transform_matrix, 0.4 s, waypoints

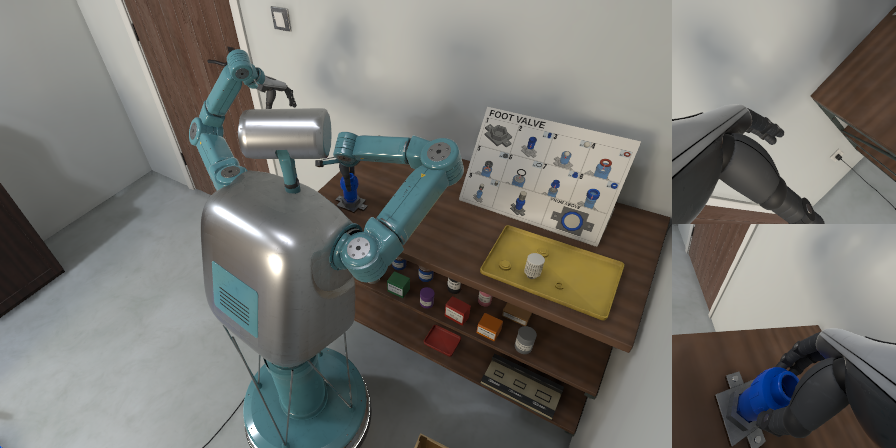R 433 82 98, 0 0 -100, 80 60 0, 49, tips 15 14 124, 24 77 125, 6 78 125. L 440 368 261, 0 0 -100, -100 0 0, 96, tips 15 12 123, 21 -106 124, 4 -106 125. Base. Camera -436 -739 999, 51 54 -67, 66 -75 -10
right matrix: -0.605 0.796 -0.003 0.433 0.796 0.605 -0.003 0.082 0.000 -0.005 -1.000 0.098; gripper: 0.049; thumb: 0.015 0.014 0.124; index: 0.024 0.077 0.125; middle: 0.006 0.078 0.125
left matrix: 0.000 -1.000 0.000 0.440 -1.000 0.000 0.000 0.368 0.000 0.000 -1.000 0.261; gripper: 0.096; thumb: 0.015 0.012 0.123; index: 0.021 -0.106 0.124; middle: 0.004 -0.106 0.125
base: 0.000 0.000 0.000

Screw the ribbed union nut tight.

right matrix: 0.105 0.994 0.000 0.434 0.994 -0.105 -0.001 0.081 -0.001 0.000 -1.000 0.098; gripper: 0.034; thumb: 0.019 0.056 0.111; index: 0.022 0.056 0.120; middle: 0.005 0.056 0.118
left matrix: -0.001 -1.000 0.000 0.440 -1.000 0.001 -0.001 0.368 0.001 0.000 -1.000 0.261
